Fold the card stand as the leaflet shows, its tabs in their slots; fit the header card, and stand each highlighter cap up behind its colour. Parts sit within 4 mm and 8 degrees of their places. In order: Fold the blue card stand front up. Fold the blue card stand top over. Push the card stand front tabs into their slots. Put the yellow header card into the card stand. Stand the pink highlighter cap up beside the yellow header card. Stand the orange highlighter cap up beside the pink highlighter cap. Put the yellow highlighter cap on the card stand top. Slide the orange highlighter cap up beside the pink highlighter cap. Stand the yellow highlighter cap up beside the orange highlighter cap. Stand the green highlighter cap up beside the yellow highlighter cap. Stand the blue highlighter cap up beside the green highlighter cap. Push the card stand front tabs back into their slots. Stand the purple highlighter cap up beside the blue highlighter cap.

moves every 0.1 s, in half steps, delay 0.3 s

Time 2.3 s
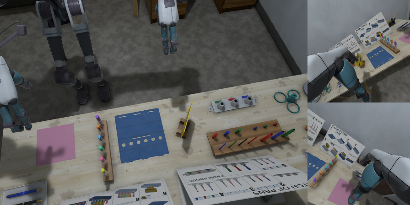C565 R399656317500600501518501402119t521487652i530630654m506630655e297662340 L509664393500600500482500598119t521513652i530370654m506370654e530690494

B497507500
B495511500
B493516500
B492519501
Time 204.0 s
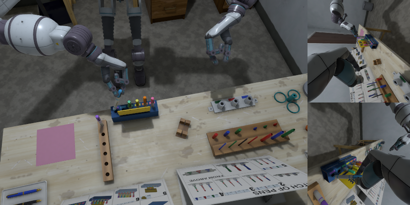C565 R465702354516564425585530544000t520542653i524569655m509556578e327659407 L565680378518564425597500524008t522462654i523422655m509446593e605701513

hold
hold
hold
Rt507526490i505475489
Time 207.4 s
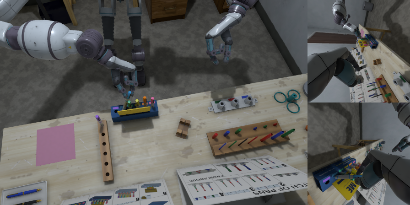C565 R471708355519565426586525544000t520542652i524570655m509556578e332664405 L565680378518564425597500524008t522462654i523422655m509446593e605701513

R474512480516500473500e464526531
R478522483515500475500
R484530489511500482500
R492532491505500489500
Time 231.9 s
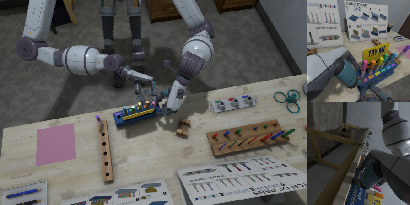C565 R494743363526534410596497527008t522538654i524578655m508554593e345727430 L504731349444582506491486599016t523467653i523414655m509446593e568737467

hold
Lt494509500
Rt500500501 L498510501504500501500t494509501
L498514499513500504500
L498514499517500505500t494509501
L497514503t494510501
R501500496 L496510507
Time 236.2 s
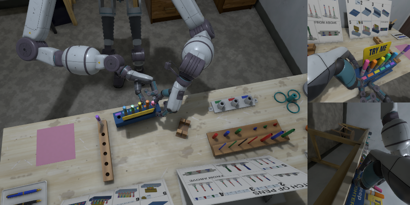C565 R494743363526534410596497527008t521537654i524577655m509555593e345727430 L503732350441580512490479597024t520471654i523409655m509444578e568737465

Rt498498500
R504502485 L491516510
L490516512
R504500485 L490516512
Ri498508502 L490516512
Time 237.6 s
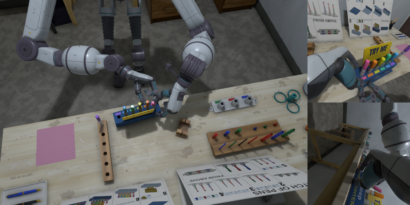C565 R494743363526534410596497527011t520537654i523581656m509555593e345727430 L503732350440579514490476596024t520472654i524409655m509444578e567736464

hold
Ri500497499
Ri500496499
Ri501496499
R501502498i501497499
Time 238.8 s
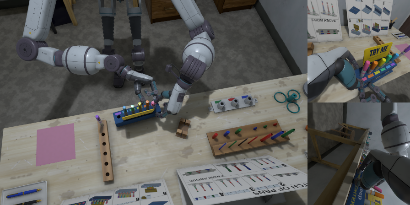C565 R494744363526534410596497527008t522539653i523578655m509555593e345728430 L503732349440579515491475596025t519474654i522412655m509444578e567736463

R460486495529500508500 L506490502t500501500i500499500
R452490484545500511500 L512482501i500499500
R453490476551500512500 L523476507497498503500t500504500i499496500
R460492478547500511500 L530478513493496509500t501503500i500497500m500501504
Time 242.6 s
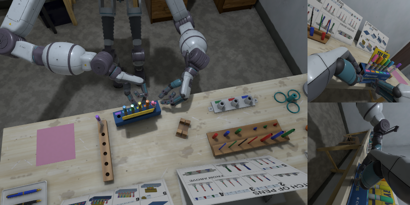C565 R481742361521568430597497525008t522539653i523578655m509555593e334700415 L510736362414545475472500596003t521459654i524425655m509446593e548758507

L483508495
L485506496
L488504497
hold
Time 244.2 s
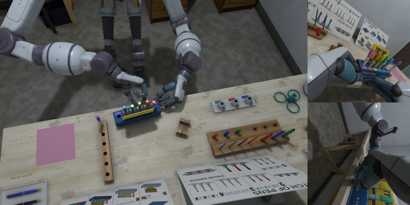C565 R481742361521568430597497525008t522539653i523578655m509555593e334700415 L504739361415545474471500596000t521453654i524430655m509445593e543760506

Lt503475489i504524489
Lt503474489i505525489m500500496
Lt503476490i504525489m500500496
Lm500500496
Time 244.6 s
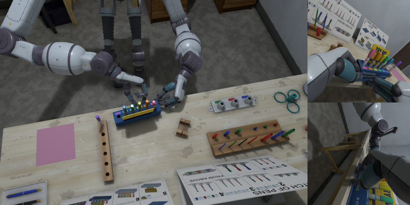C565 R481742361521568430597497525008t522539653i523578655m509555593e334700415 L504740361415545474471500596000t522451653i525432655m509445592e543760506

Lm500500496
Lm500500496
hold
Lm500500496
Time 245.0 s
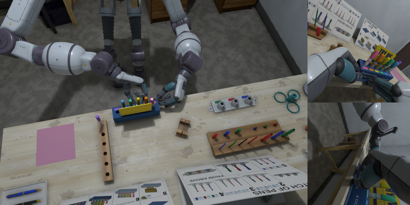C565 R481742361521568430597497525008t522539653i523578655m509555593e334700415 L504739361415545474471500596000t522449653i526433655m509445586e543760506

L500500500502496499500
L500500500509490498500
L498500499513486499500m500499498
L498500499515486498500
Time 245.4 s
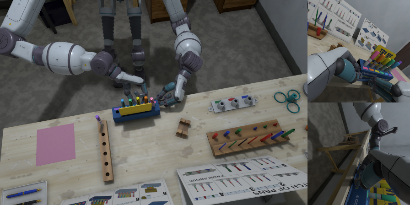C565 R481742361521568430597497525008t522539653i523578655m509555593e334700416 L504739361415545474471500596000t522449653i526433655m509445582e543760506

L498500499515484498500
L499498498515484498500
L498498499513484498500
L499498498514484496500
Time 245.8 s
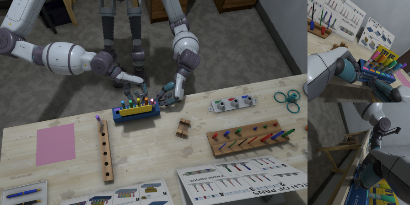C565 R481742361521568430597497525008t522539653i523578655m509555593e334700415 L504740360417548471463493593000t522449653i526433655m509444579e541761506

L500500500511488497500
hold
hold
R502500501500502500500 Lt505477490
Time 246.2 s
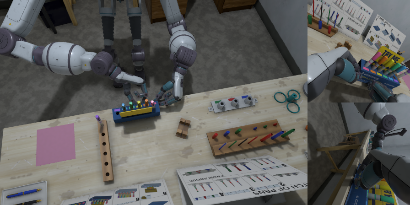C565 R481742361521568430597497525008t522539653i523578655m509555593e334700415 L504740360421552467453485587000t521449652i526433655m509444579e536762503

R505502497500510500500
R510506495500520500500
R509510496500518500500
R505510497
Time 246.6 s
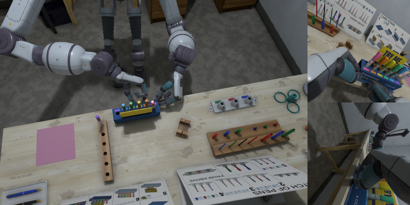C565 R481742361521568430597497525008t522539653i523578655m509555593e335700416 L504739360422553466451483585000t521449652i526433655m509444579e536762502

R501510498
R500514500
hold
Rt501499501
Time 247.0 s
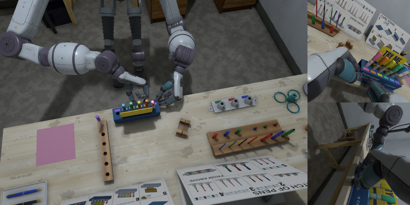C565 R482743361514568428599497515007t521539653i523578655m509555593e338707417 L504739360422554466451483585000t521449652i526433655m509444579e536762502

hold
Lt506477490
Ri500499501
R501514498t502498500
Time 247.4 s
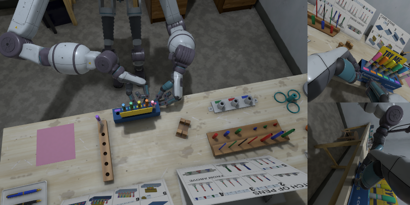C565 R482743361514567427599496515007t520539653i523578655m509555593e338708418 L504739360423554466451483585000t521449652i526433655m509444579e536762502

R501516498 L499498498
R499518498t503498500 L499496498
Ri500501500 L501496498
Ri500502500 L501496498
L501494498
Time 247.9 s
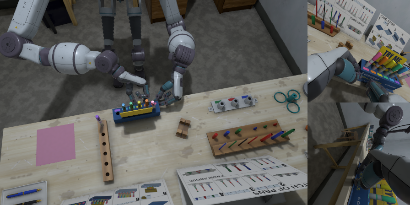C565 R482743361514567427599496515007t520538653i523576655m509555593e338708418 L504739360423554466451483585000t521448652i526432655m509444579e536762502

hold
Lt507477491i503525488
Rt504499501i500502500
hold
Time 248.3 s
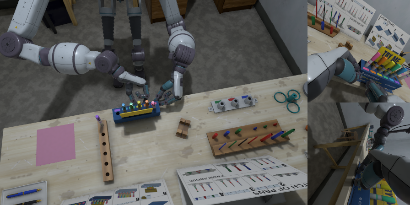C565 R482743361514567427599496515008t520538653i523577655m509555593e338708418 L504738360423554466451483585000t521448652i526432655m509444579e536762502

hold
L498502499496500499500
L498502501492500498500
Rt505498501 L498504501490500497500
L498504501490500497500
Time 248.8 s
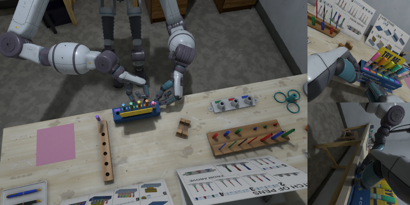C565 R482743361514567427599496515007t520539653i523578655m509555593e338708418 L504738360423554466451483585000t522448652i527432655m509444579e536762502

L499504504490500499500
Rt505497501 L499504504492500500500
L498504501494500498500
hold
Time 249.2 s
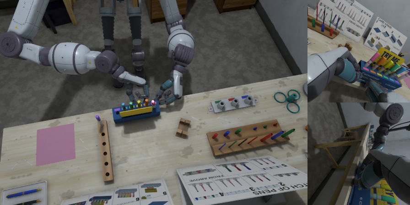C565 R482743361514567427599496515007t520539653i523578655m509555593e338708418 L504738360423553463451488586000t522448652i527432655m509444579e535763505

Rt506497501i500501501
Rt506497500 Lt508478491
hold
Rt506497500 L499504498502500501500
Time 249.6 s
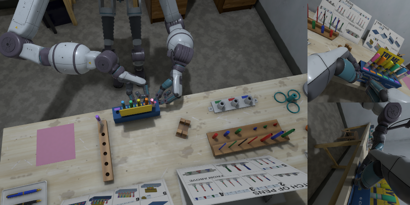C565 R482743361514567427599496515007t520539653i523578655m509555593e338708418 L504738361424552461451493587000t522448652i527432655m509444579e534763507

L499504498504500501500
L499506498506500502500
Rt506498501 L499506498506500502500
hold
Ri500503500
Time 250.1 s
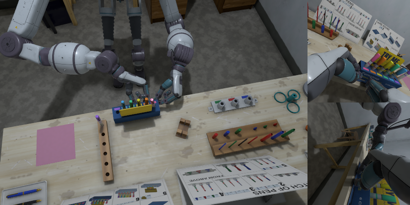C565 R482743361514567427599496516008t521538653i523577655m509555593e338708418 L504738361424552461451492587000t522448652i527432655m509444579e534763507

L499504498502500499500
Rt507498501
hold
hold
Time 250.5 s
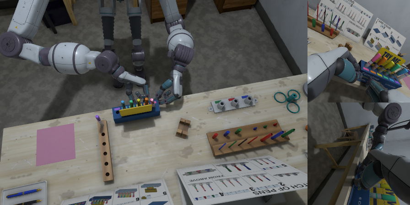C565 R482743361514567427599496515008t521538653i523578655m509555593e338708418 L504739361423552463451489586000t522448652i527432655m509444579e534763506

L498504499506500502500
Ri500502501 L500504500508500502500
L501504498508500502500
Rt507497502
hold
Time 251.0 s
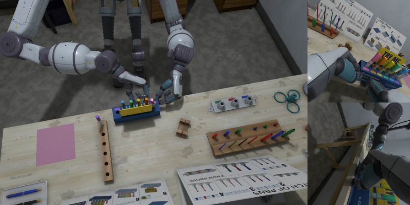C565 R482743361514567427599497515008t521538653i523578655m509555593e338708418 L504739361423553463451488586000t522448652i527432655m509444579e535763506

hold
hold
R501520498496500499500t508496501 Lt509478491
R500522500487500496500e494526521
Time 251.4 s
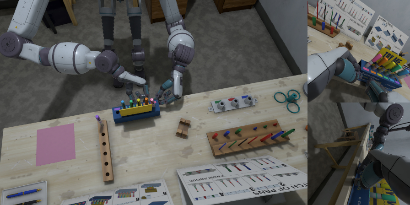C565 R482743361514567427599497515007t521539654i523578655m509555593e338708418 L504739361423553465451485586000t522448652i527432655m509444579e535763504

R498522501481500495500e491536531
R498520501480500496500e493540533
R498520501482500497500t508497500
R498520501482500497500i500501500
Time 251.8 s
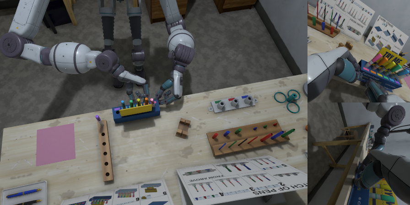C565 R482743361514562423599496515008t521538654i523578655m509555593e338710420 L504739361423553465451485586000t523448652i527432655m509444579e535763504

R498518499488500497500
Rt508497501
Rt509498501
hold
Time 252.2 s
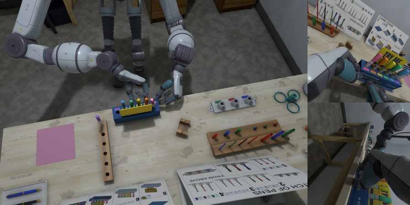C565 R482744362516550415599496516009t521538653i523579655m509555593e337717426 L504739361423553465451485586000t523448652i527432655m509444579e535763504

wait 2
Ri501500500 L499504498
hold
L499506498t510478490i503526488
Rt509498501i500499500 L499506498
L499508498
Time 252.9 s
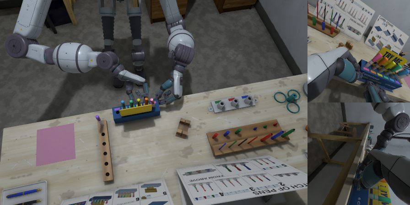C565 R482744362516549414599496516009t521538653i523579655m509555593e337719427 L504739361423553465451485586000t523448652i527432655m509444579e535763504

R499514498 L501508498t511477490i504524489
L501510498
hold
Li501526487
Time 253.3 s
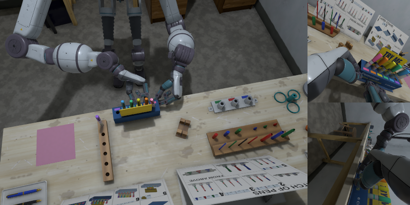C565 R482744362516549414599496516009t521538653i523579655m509555593e337719427 L503739361423553465451485586000t522449652i525433654m509444579e535763504

Rt510499501
Rt510499500
Li503525489
Ri500499500 L499508498
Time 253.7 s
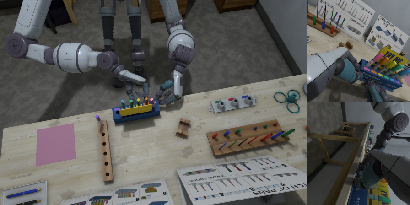C565 R482744362516549414599496516009t521538653i523578655m509555593e337719427 L504740361423553465451485586000t524449652i528433654m509444579e535763505

L499510498
L499512498i505523489
Ri500499499 L499514498
L499514498
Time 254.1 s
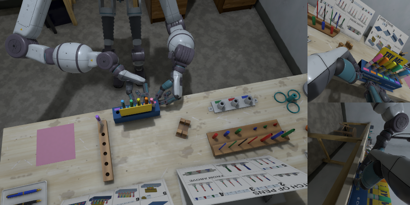C565 R482744362516549414599496516008t521538653i523578655m509555593e337719427 L504740361423553465451485586000t522450652i525433654m509444579e535763505

L499516498
Rt511500501
L499516496502500499500
hold
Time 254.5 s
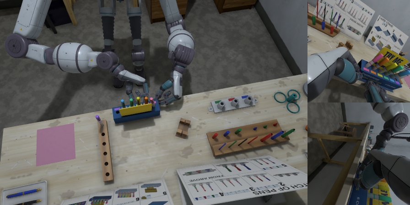C565 R482744362516549414599496516008t521538653i523578654m509555593e337719427 L504740361423553465451486586000t522450652i525433654m509444579e535763505

hold
Rt511499500 L499510496
Ri500501501 L501504496
hold
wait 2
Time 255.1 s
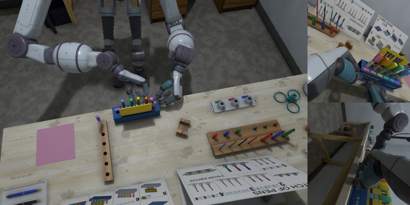C565 R482744362516549414599496516008t521538653i524577654m509555593e337719427 L504740361423553465451486586000t522450652i525434654m509444579e535763505

L501502498500500500500
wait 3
Ri500501500 Lt510479492i504520491
Lt504491497i501508497
Lt500501500i499500500
Li498500500
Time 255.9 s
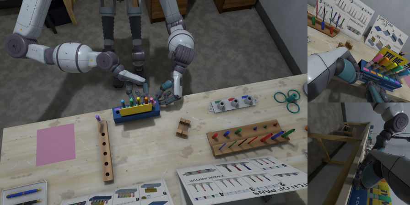C565 R482744362516549414599496516008t521538653i523578655m509555593e337719427 L504740361423553465451486586000t522450652i525433654m509444579e535763505

Lt500501500i499500500
Li500500499
Lt501502500i500498499
Lt501503500i500497499
Rt510499501 Lt501504500i500497500
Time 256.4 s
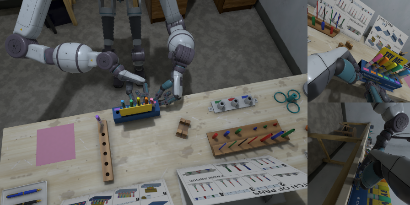C565 R482744362516549414599496516008t521538653i523578655m509555593e337719427 L504740361423553465451486586000t521452653i525431655m509444579e535763505

Lt500502500
Lt499502500m500501506
Li499498501m500501505
Lt499502501m500501509
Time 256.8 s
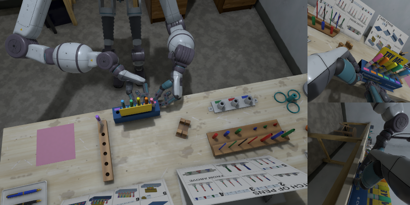C565 R482744362516549414599496516008t521538653i523578655m509555593e337719427 L504740361423553465451486586000t522455653i525429654m509444579e535763505

L508498500m500500506
L517492505m500499505
R498508499 L528484510m500500503
R498498501 L533476516m499500503
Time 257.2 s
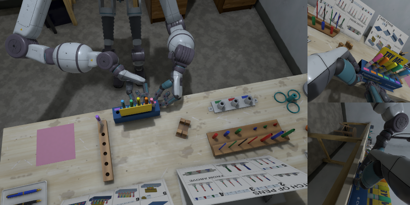C565 R482744362516549414599496516008t521538653i523578655m509555593e337719427 L504740361423553465451486586001t522457653i524426655m509446585e535763505

R497482512t509499500 L539460524m499501503
R494466527 L543444533m500500502
R498444529500508500500t502500500 L544434542
R505426518497520503500t494500500 L546432544
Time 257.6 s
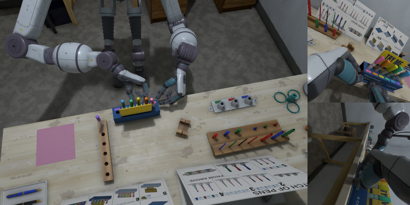C565 R482743362516549414599496516008t523538654i523578655m509555593e337719427 L508737363423553465451485586002t521458654i524426655m509446591e539762506

R515416504496530505500t492501500 L541442537502500501500i500499500
R519416493496534505500e580508460 L534456526
R515426490496532505500e578502460 L519474514
R510442493497526503500e566500467
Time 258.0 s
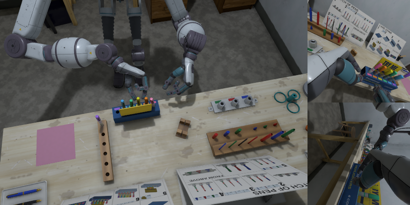C565 R481733366511549414599497511009t528538654i523578655m509555593e338718426 L517724371423553465451486586002t521458654i524426655m509446593e547758508

R507466498497516503500e543502481
hold
hold
hold
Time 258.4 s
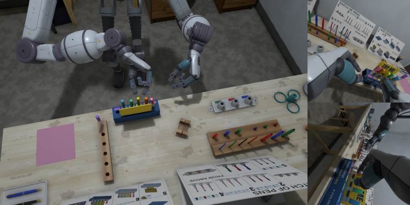C565 R483719365492548413600500491008t522539654i523578655m509555593e352719419 L522718374423553465451485586002t521458654i524425655m509446593e552756508

hold
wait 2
R501502498
hold
hold
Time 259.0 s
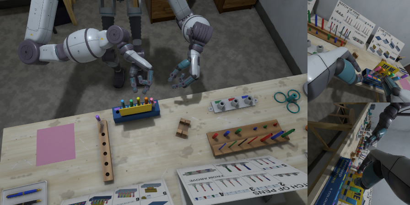C565 R483717365489547412599501488008t522539654i523578655m509555593e355719418 L521718374423553465451485586002t521458654i524425655m509446593e552756508

hold
L491518489497504497500t500503500i500498500
L481536478491508493500t500506500i499495500
L473552470490510491500
R501500498 L472554467488512490500
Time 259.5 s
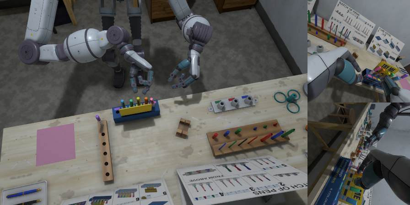C565 R483717365489547412599501488008t522539654i523578655m509555593e355719418 L521718374423553465451485586002t521458654i524425655m509446593e552756508

L468556466488512490500e478510496
L468554468490510491500i500499500e476510495
L468546474493508494500e476510495
R499500498 L471538479495504496500
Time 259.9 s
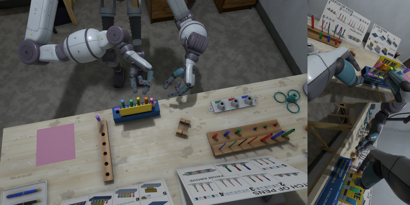C565 R483717364489547412599501488008t522539654i523578655m509555593e355719418 L516728368424556468457494590010t521464654i523421655m509446593e550757509

R503502490 L473532484
R505500481 L474528488
R507500477 L476520489
R505500481501502498500 L480516490
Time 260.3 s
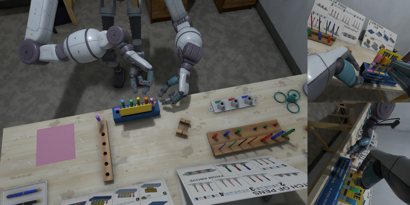C565 R483717364489547412599501488008t522539654i523578655m509555593e355719418 L510737363424557469462500592010t521464654i523420655m509446593e545759507

R504500487 L483510493
R503500490500500500500 L488504497
R502498492 L490502497
R502500494 L490502497
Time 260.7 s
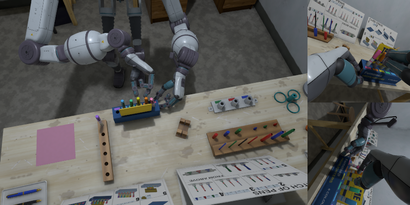C565 R484717360488547413599500487008t522539654i523578655m509555593e356718417 L505741361424557469462500592010t521464654i523420655m509446593e541761507

R501500496
hold
hold
hold
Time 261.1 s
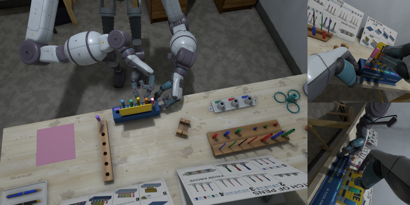C565 R485717359488547413599500487008t522539654i523578655m509555593e356718416 L503742360424557468461500592010t521464654i523420655m509446593e540761506

hold
hold
hold
R497500512 L501500502
